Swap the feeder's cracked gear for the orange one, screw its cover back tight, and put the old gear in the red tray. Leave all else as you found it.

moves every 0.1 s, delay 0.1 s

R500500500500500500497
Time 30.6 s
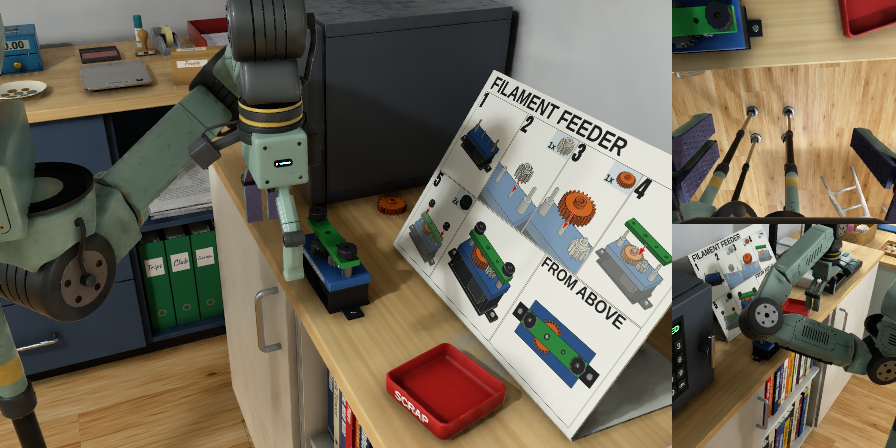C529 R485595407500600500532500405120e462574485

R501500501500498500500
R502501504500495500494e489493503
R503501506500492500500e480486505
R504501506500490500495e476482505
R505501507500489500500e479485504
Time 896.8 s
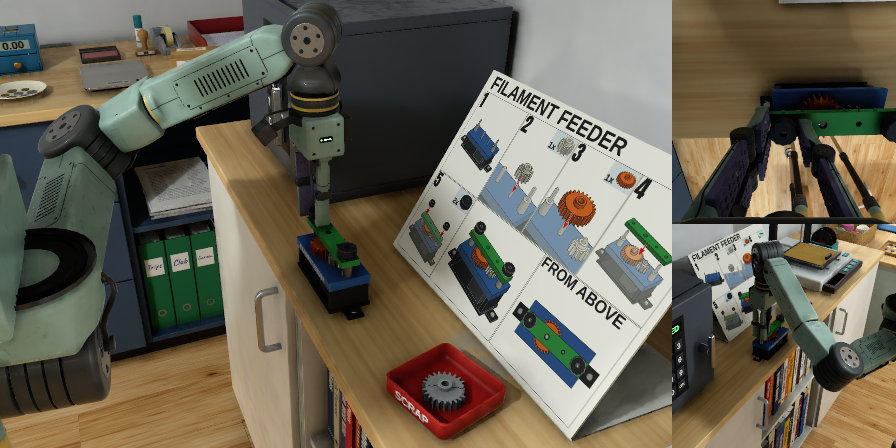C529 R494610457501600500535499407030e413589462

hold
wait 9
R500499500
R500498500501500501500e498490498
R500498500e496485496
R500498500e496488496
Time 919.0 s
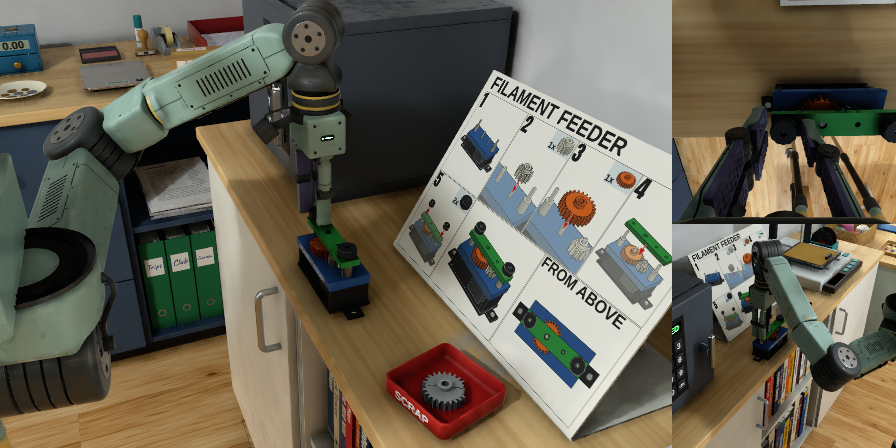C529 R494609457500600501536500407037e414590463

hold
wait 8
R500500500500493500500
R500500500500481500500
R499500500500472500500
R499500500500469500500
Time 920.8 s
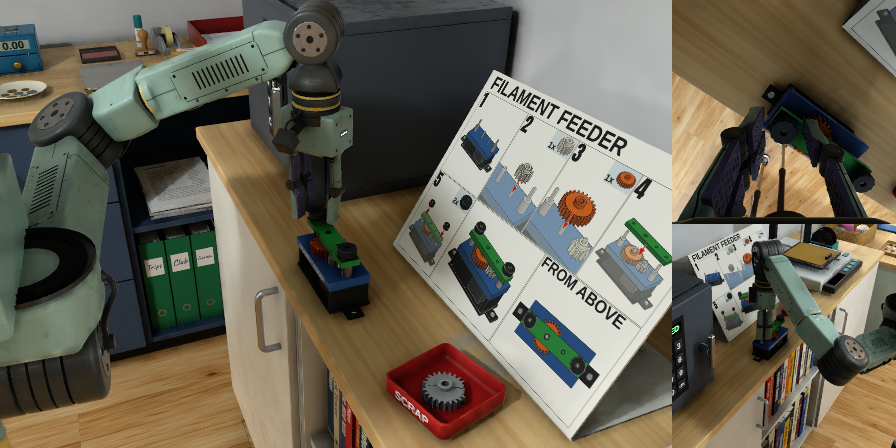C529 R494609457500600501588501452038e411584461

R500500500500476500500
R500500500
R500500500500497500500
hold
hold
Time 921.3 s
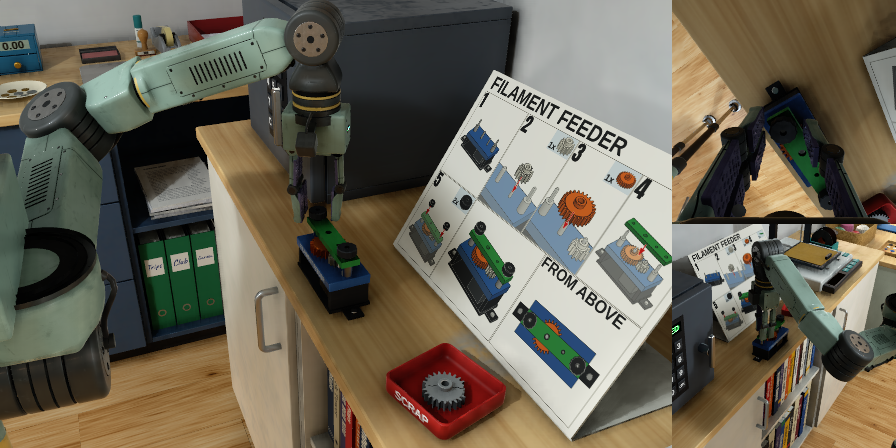C529 R494609457500600501599500485038e410580460

R499500500
hold
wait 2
R500500500500500500462
hold
hold
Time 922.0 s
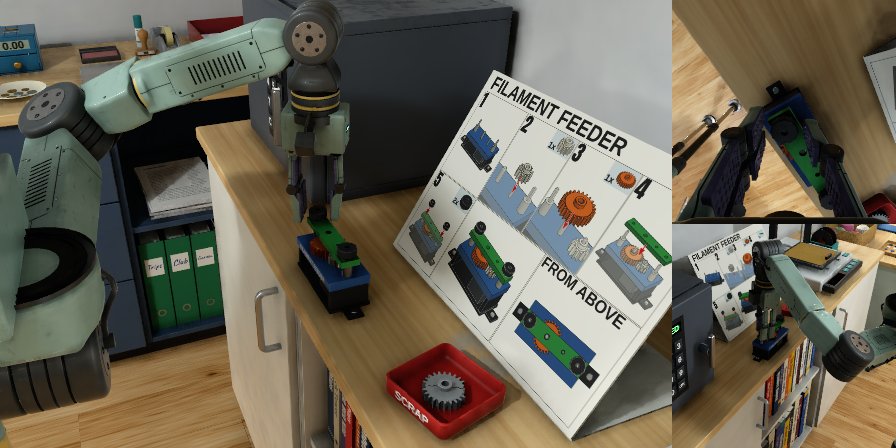C529 R494609457500600501599500485038e410580460

hold
hold
hold
hold
R500500500
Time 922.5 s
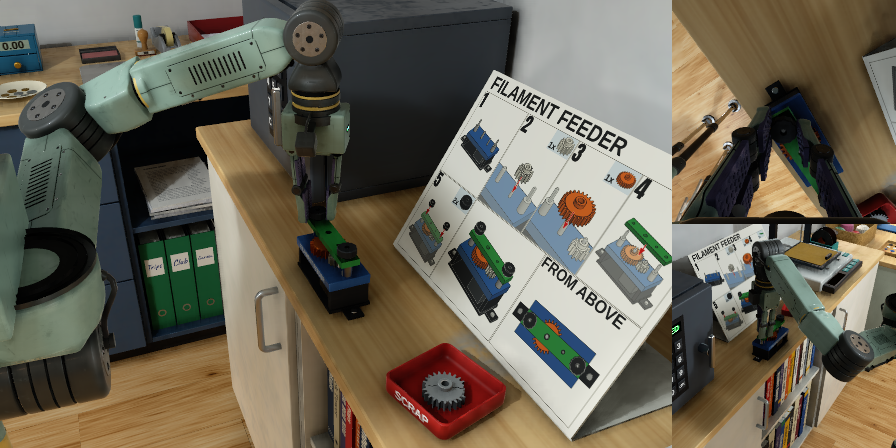C529 R494609457500600501599500485024e410580460

hold
hold
hold
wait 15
R500500500500507500500
R500500500500520500500
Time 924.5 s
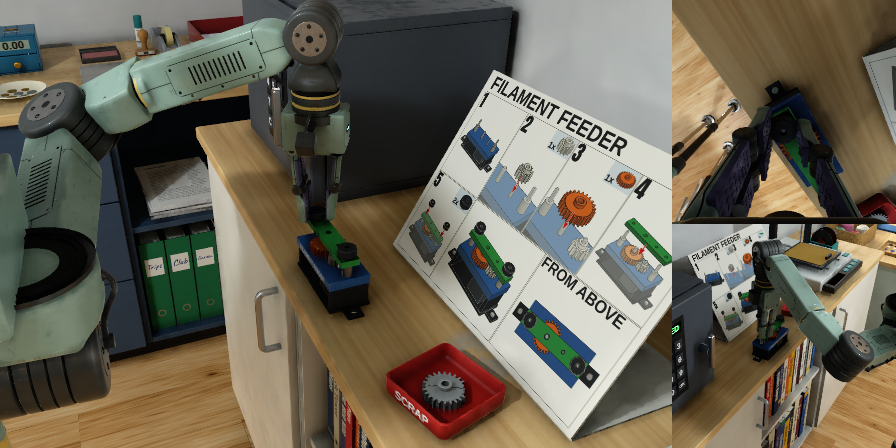C529 R494609457500600501599500485024e410580460

R500500500500528500500
R500500500500530501500
R500500500500531501500
R500500500500532500500
R500500500500531500500
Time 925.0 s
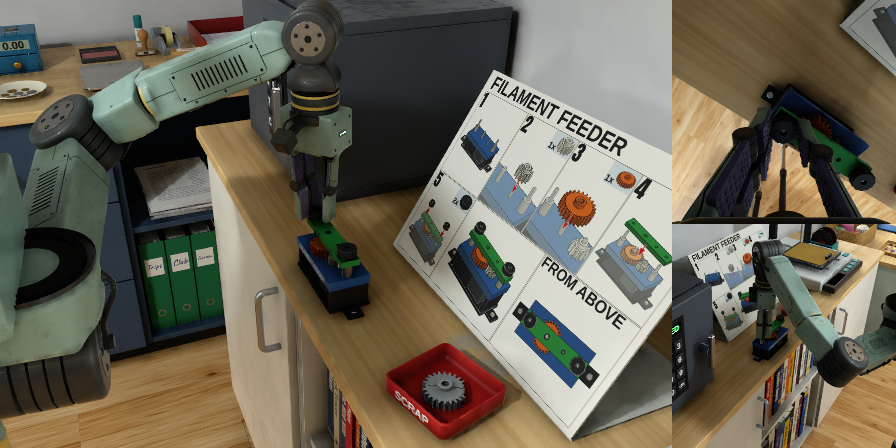C529 R494609457501600501581500441024e412586462

R500500500500530501500
R500500500500531501500
R500500500500524500500
hold
R500500500500502500500
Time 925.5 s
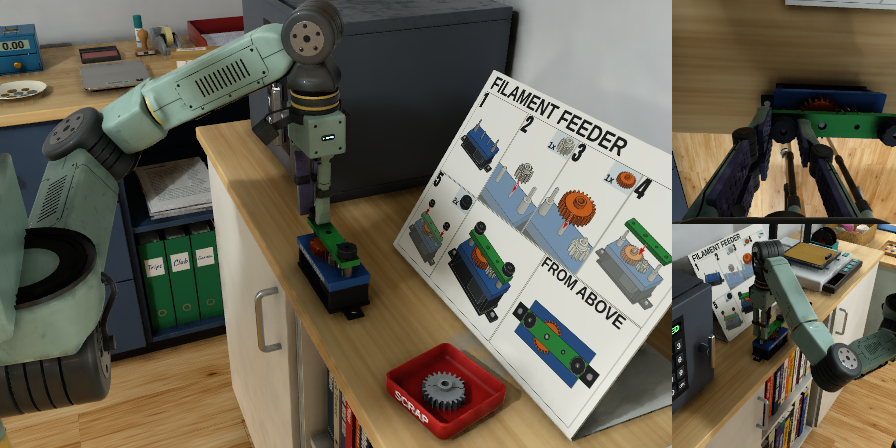C529 R494609457501600500538500407024e414590463

hold
hold
R500500500500500500514
hold
hold
hold
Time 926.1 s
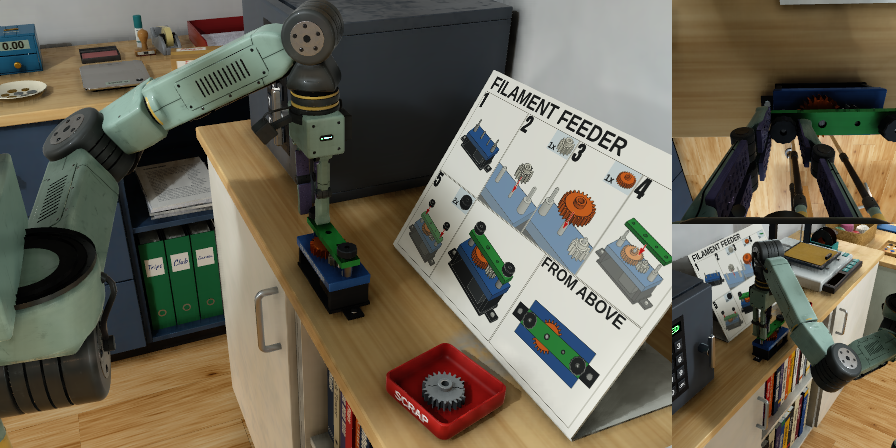C529 R494609457501600500536500407029e414590463

hold
hold
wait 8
R500500500500493500500
R500500500500481500500
R500500500500472500500
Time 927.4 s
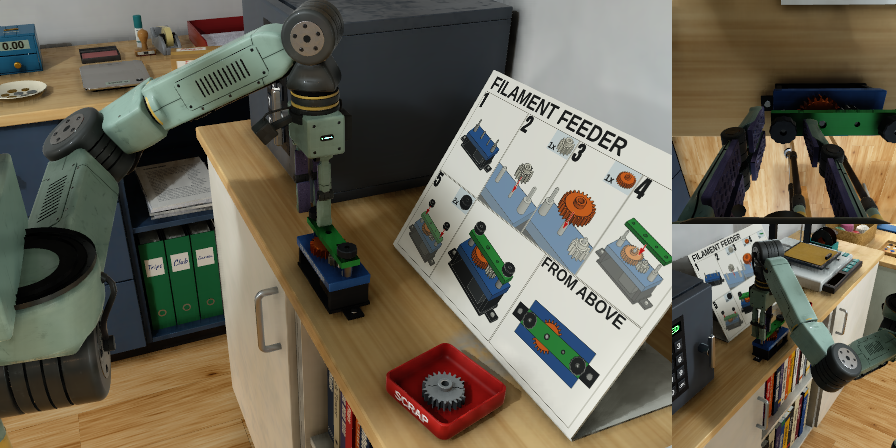C529 R494609457501600500540500408038e414590463

R500500500500469500500
R500500500500469500500
R500500500500469500500
R500499500500469500500
R500500501500470499500
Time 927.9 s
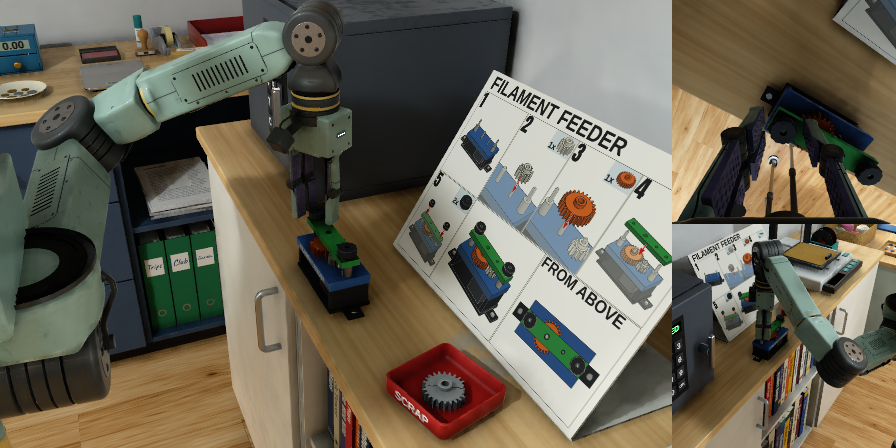C529 R494609457500600501582500443038e412585461

R500500501501470499500
R500500500500476500500
R500500500500488500500
R499500500
hold
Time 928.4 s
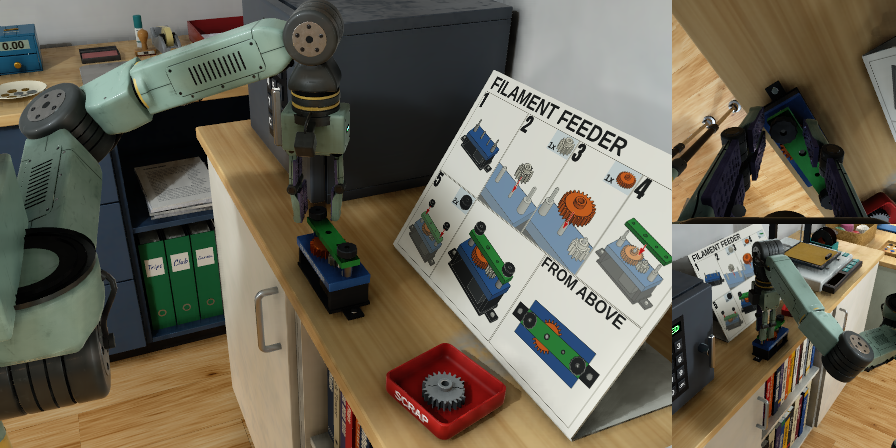C529 R494609457500600501599500485038e410581460

R500500500
hold
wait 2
R500500500500500500462
hold
hold
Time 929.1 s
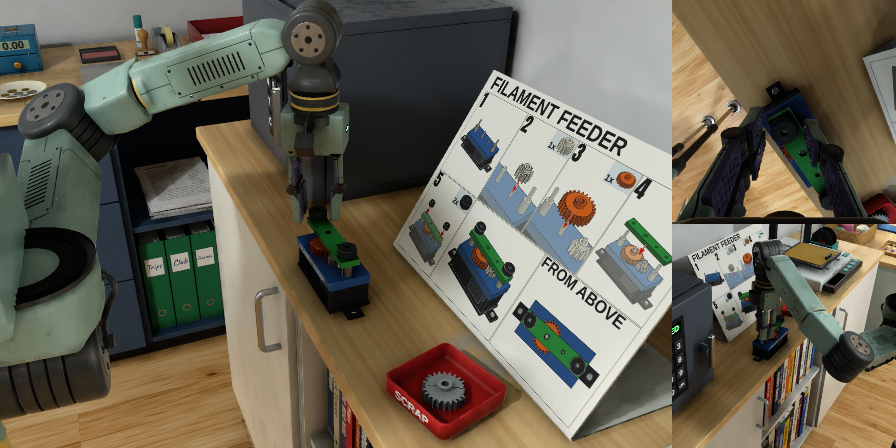C529 R494609457501600501599500484036e409581460

hold
hold
hold
hold
hold
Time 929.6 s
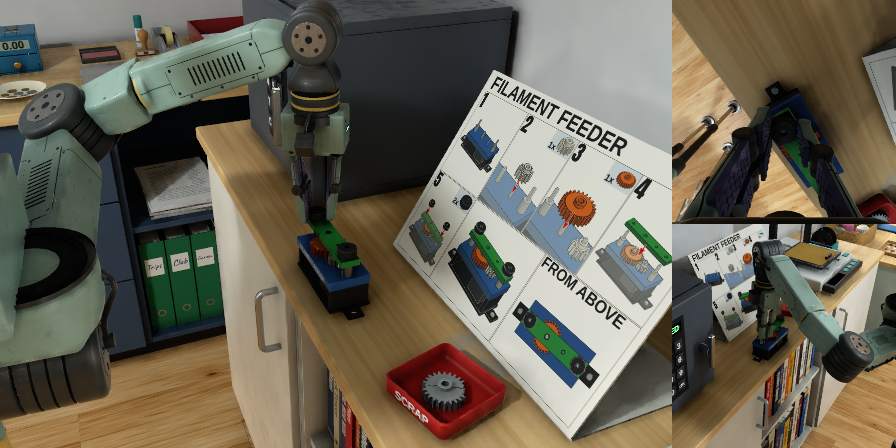C529 R494609457501600501599500484024e410581460

hold
R500500500
hold
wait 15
R500500500500507500500
R500500500500519500500
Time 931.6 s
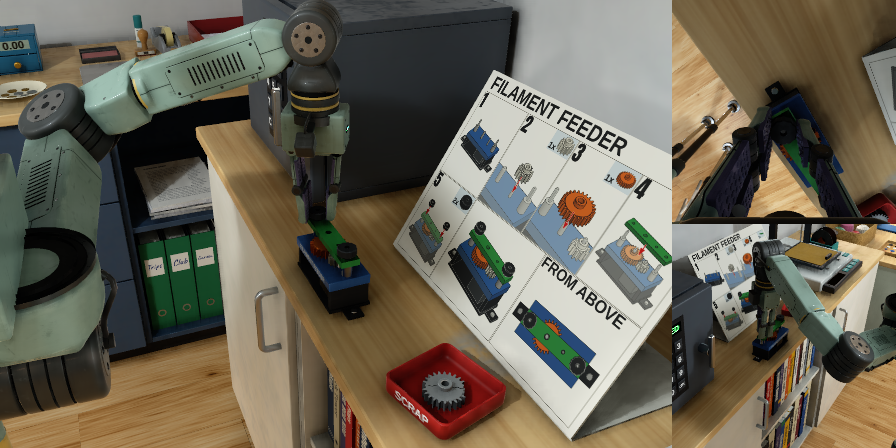C529 R494609457501600501599499484024e409581460

R500500500500528500500
R500500500500530501500
R500500500500531501500
R500500500500531501500
R500500500500531501500
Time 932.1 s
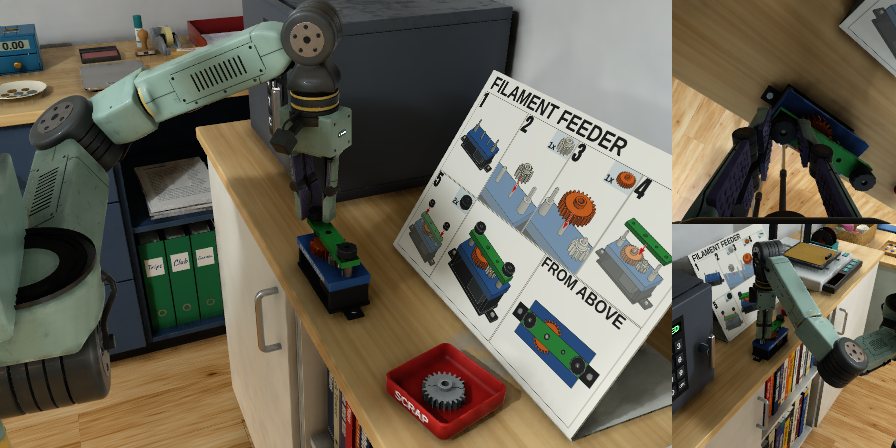C529 R494609457501600501581499441024e412586462

R500500500500531501500
R500500500500531501500
R500500500500523501500
R500500500500511500500
hold
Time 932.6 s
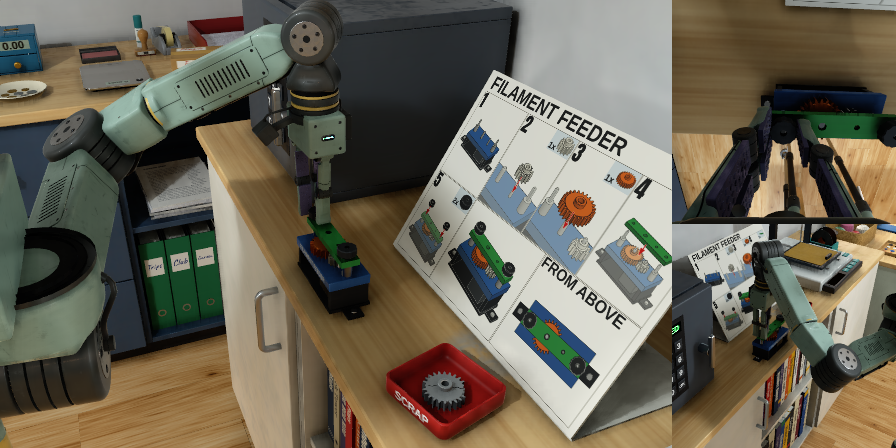C529 R494609457501600500538500408024e414591463

hold
R500500500500500500514
hold
hold
hold
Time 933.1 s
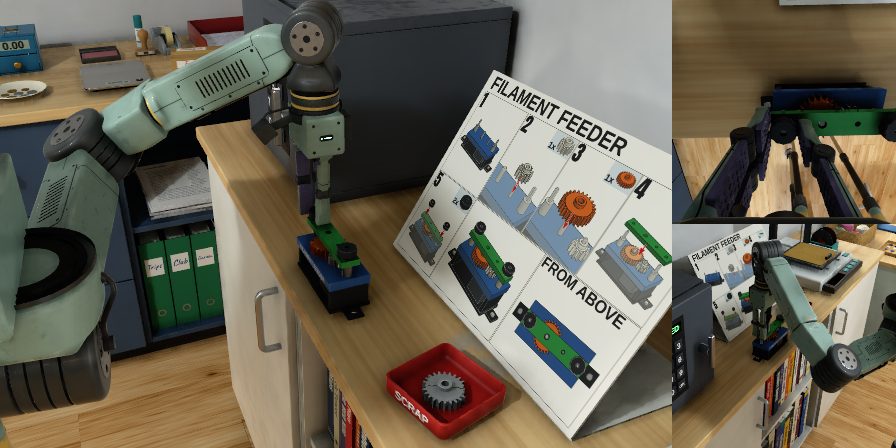C529 R494609457501600500536500407030e414591463

hold
hold
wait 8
R500500500500493500500
R500500500500481500500
R500500500500472500500
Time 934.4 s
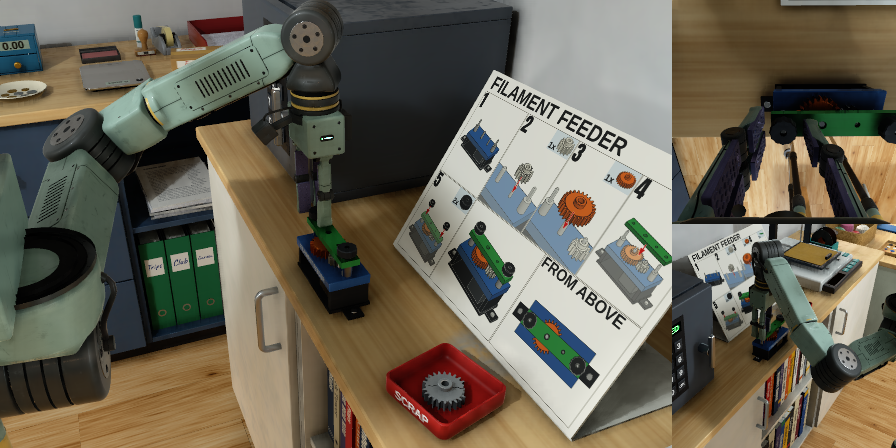C529 R494609457501600500540500408038e414590463

R500500500500469500500
R499500500500469500500
R500500500500469500500
R500499500500469500500
R500500500500469499500
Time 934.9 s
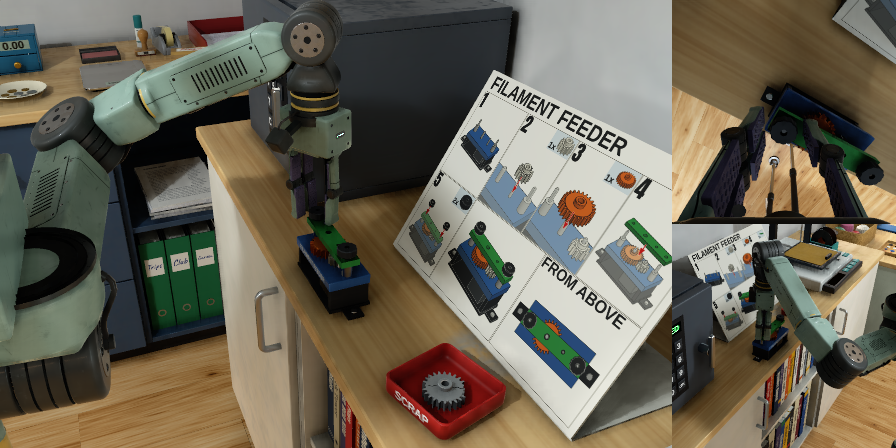C529 R494609457501600501582500442038e412585461

R499500500500469499500
R500500500500476500500
R500500500500488500500
hold
R500500501
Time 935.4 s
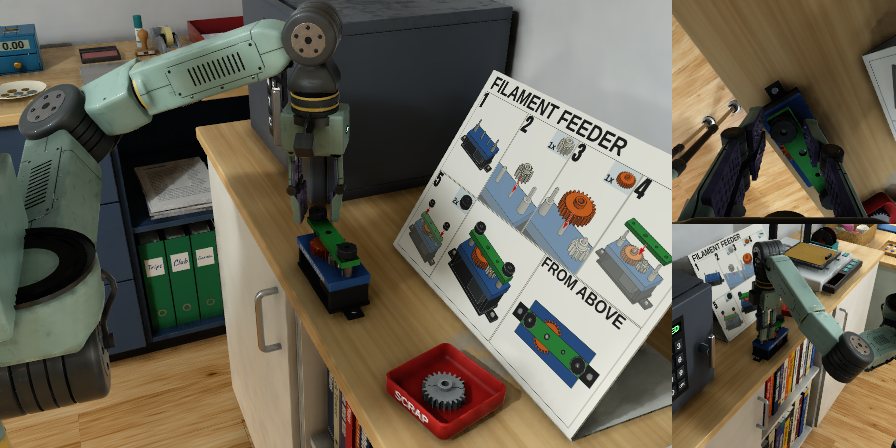C529 R494609457501600501599499484038e409581460

hold
hold
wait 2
R500500500500500500462
hold
hold
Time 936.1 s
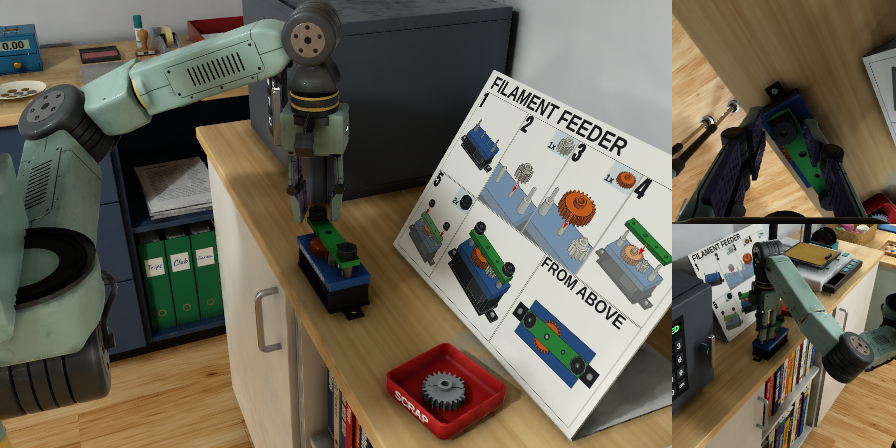C529 R494609457501600501599499485036e409581460

hold
hold
hold
hold
hold
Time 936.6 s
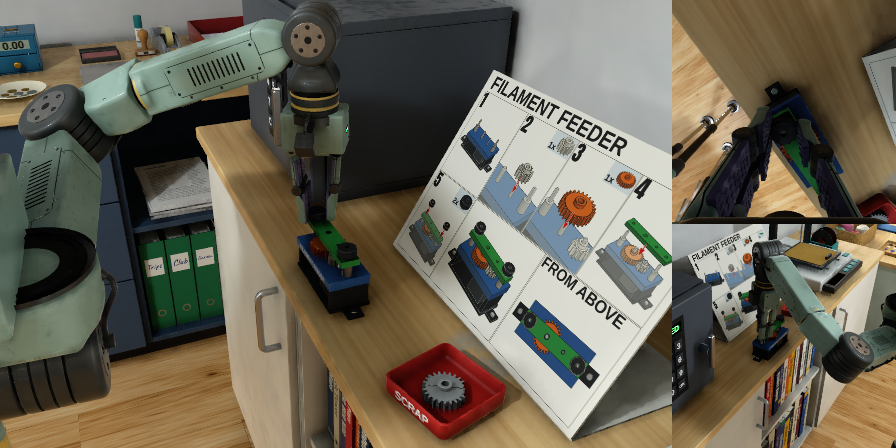C529 R494609457501600501599499485024e409581460

hold
hold
hold
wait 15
R500500500500507500500
R500500500500520500500
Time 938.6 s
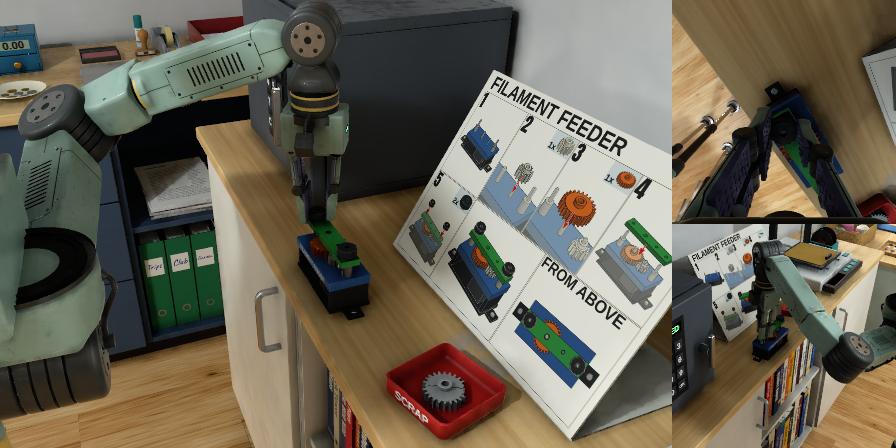C529 R494609457501600501599499483024e409581460

R500500500500528501500
R500500500500530501500
R500500500500531501500
R500500500500531501500
R500500500500531501500
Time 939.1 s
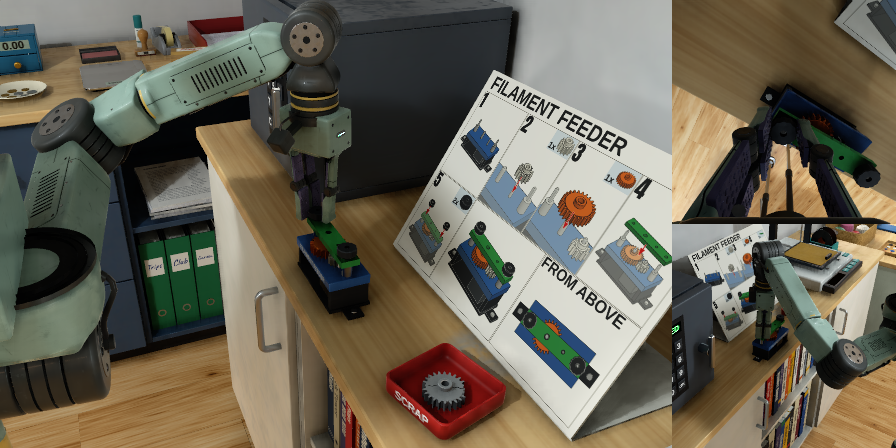C529 R494609457501600500577499436023e412587462

R500500500500531500500
R500500500500531500500
R500500500500524500500
R500500500500512500500
hold
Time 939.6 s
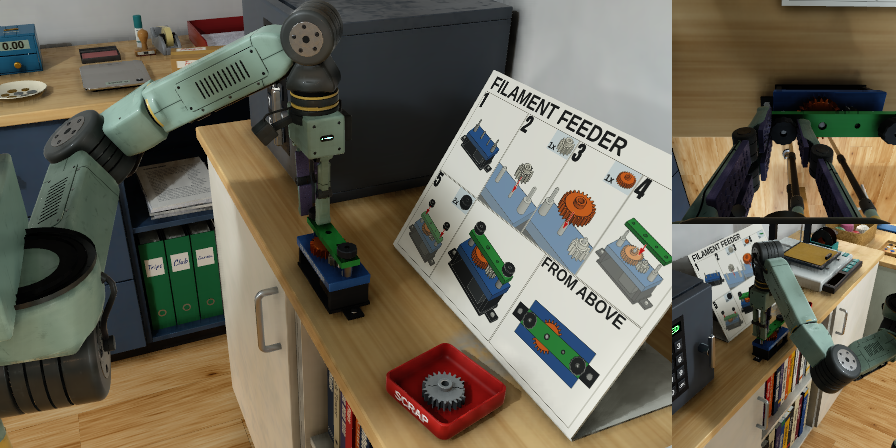C529 R494609457501600500536499407024e414591463

hold
R500500500500500500514
hold
hold
hold
hold
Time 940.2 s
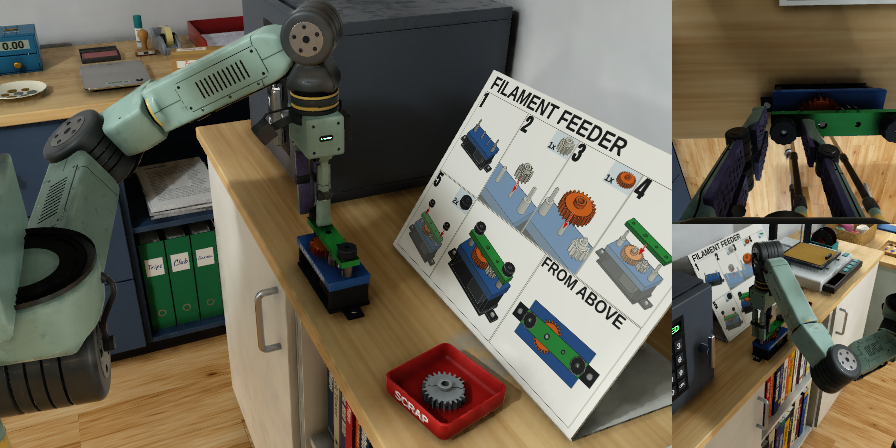C529 R494609457501600500536499407036e414591463

hold
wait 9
Re498495499
R500500500500500501500
Re497491498
R500500500501500501500
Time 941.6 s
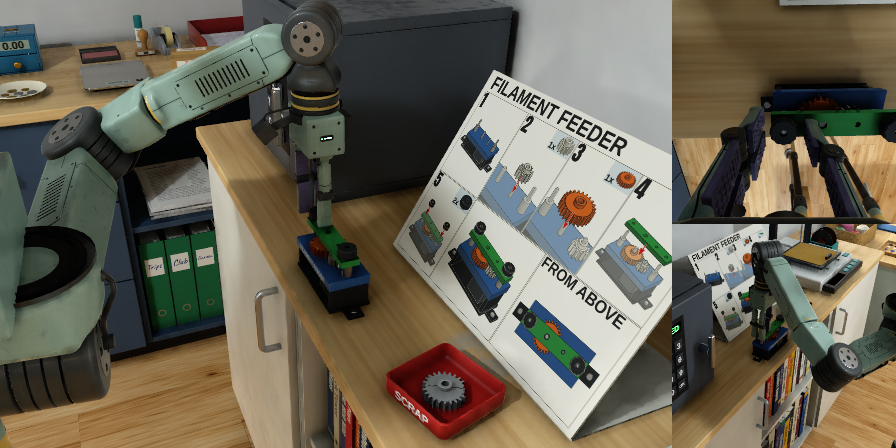C529 R494609457501600500536500407038e414590463

Re497492497
hold
hold
hold
hold
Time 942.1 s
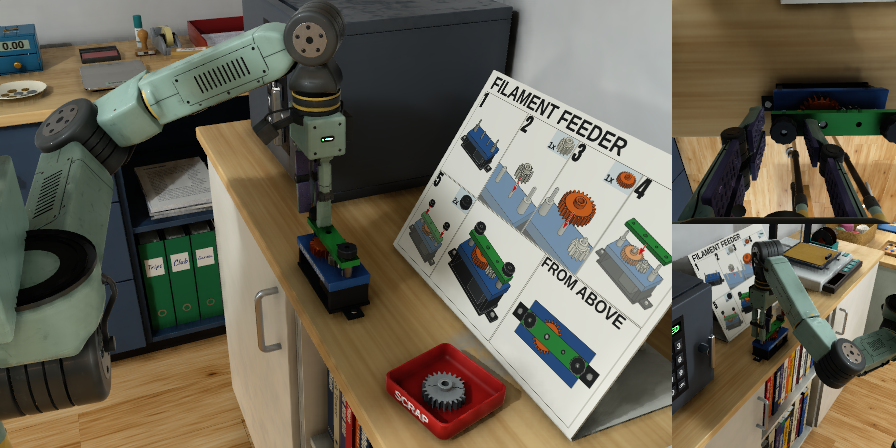C529 R494609457500600501536501407038e413587462

R500500500500498500500
R500500500500487500500
R500500500500476500500
R500500500500471500500
R499500500500469500500
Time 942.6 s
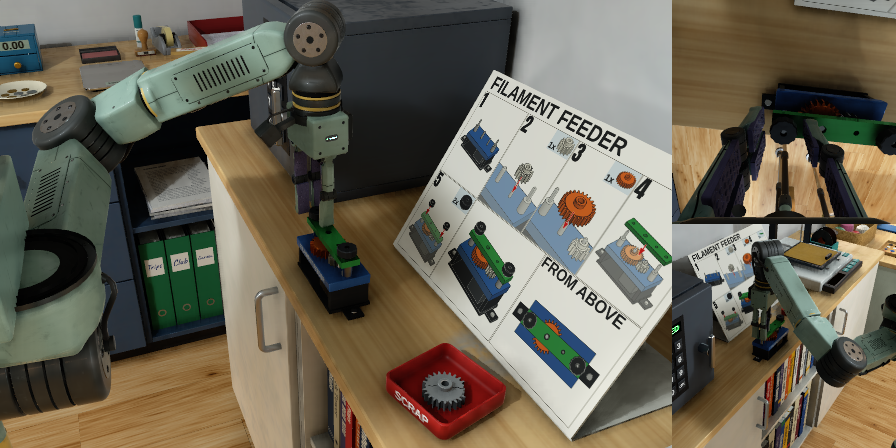C529 R494609457500600501552501415038e412585461

R499500500500468500500
R500500500500469500500
R500500500500469499500
R500500500500469499500
R500500500500471500500
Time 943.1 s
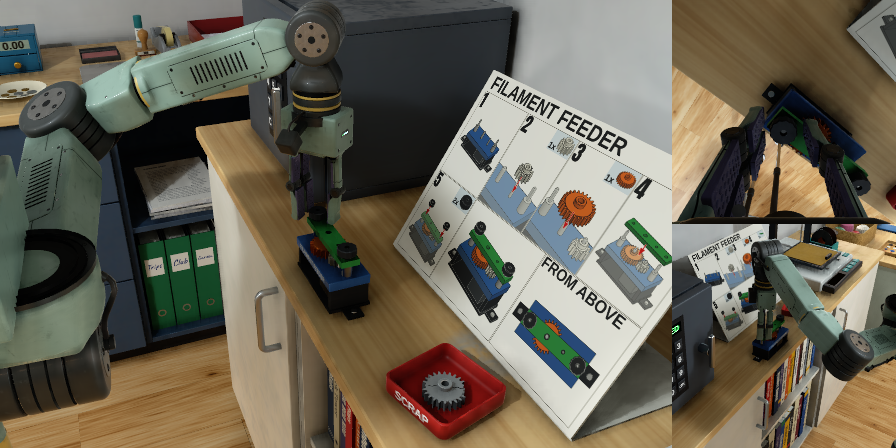C529 R494609457499600500591501458038e410579459

R500500500500482500500
hold
hold
hold
hold
hold
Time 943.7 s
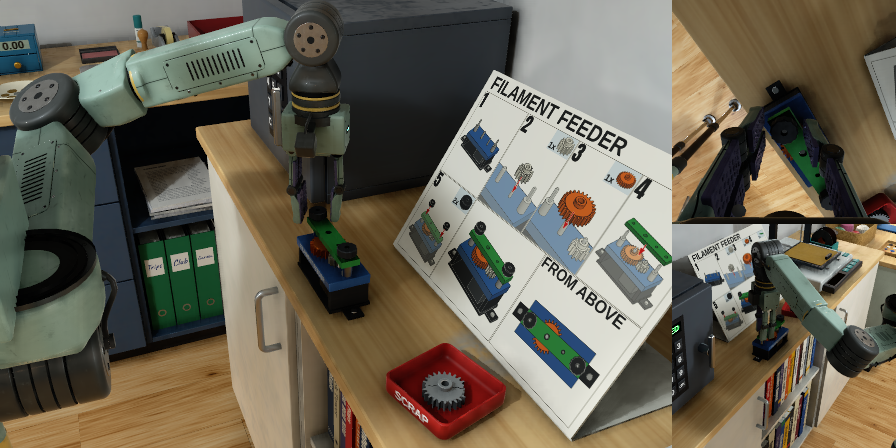C529 R494609457500600500599500484038e408577458

hold
R500500500500500500462
hold
hold
hold
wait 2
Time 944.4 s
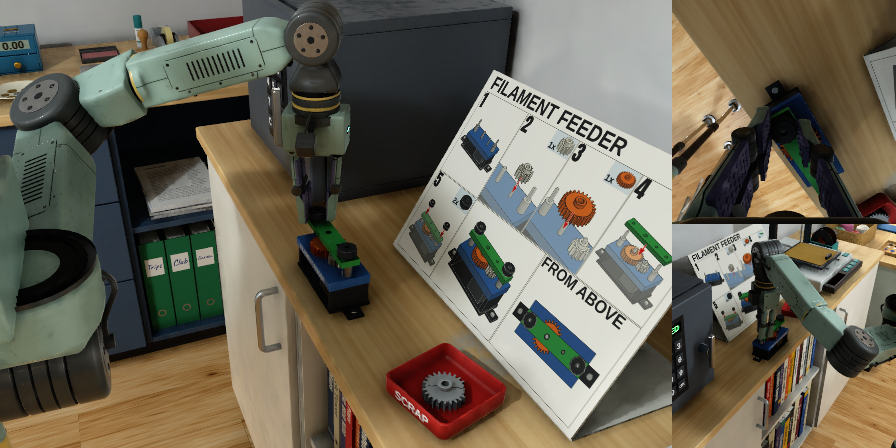C529 R494609457500600500599500484024e408577458

hold
hold
hold
hold
hold
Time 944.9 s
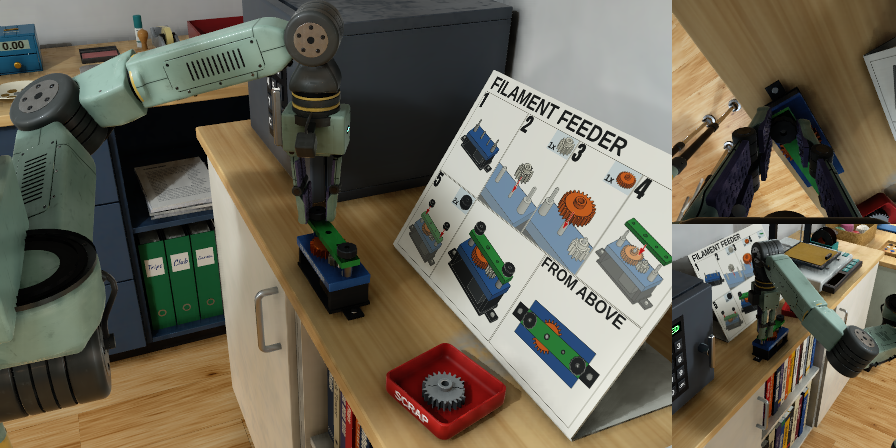C529 R494609457500600500599500484024e408577458

hold
hold
hold
hold
hold
R500500500
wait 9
R500500500500507500500
R500500500500519500500
R500500500500528501500
R500500500500530501500
R500500500500530501500
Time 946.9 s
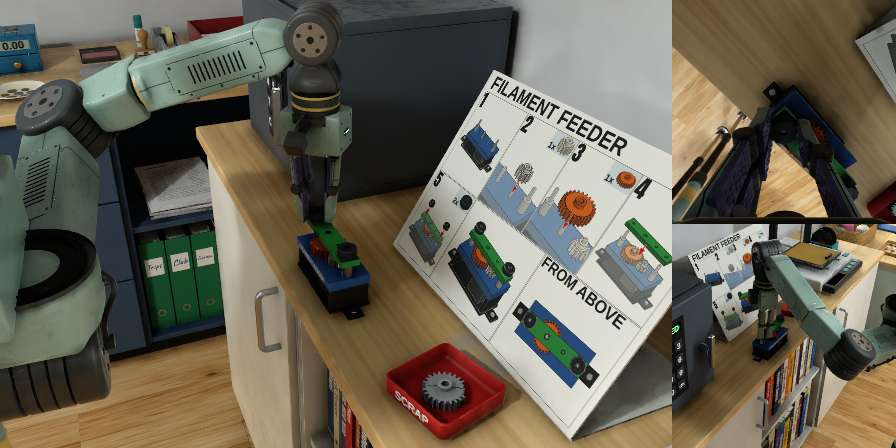C529 R494609457500600500592500460023e409580459

R500500500500531501500
R500500500500531501500
R500500500500531501500
R500500500500530501500
R500500500500524500500
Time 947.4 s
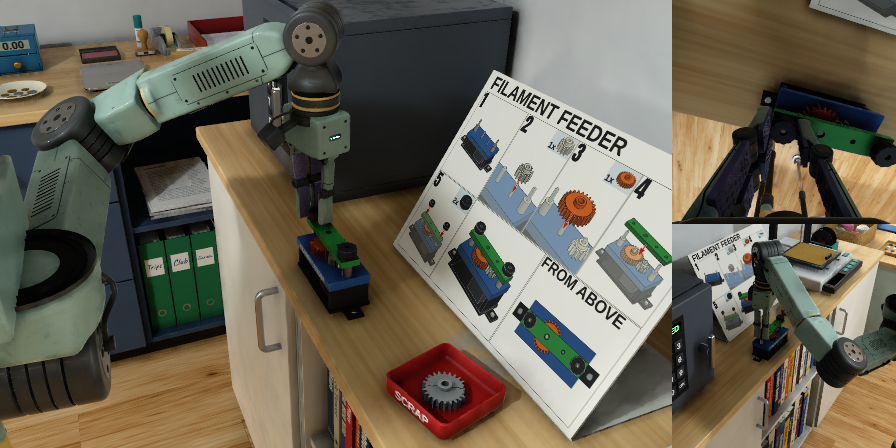C529 R494609457500600500555500417023e412586462

R500500500500512500500
hold
hold
R500500500500500500514
hold
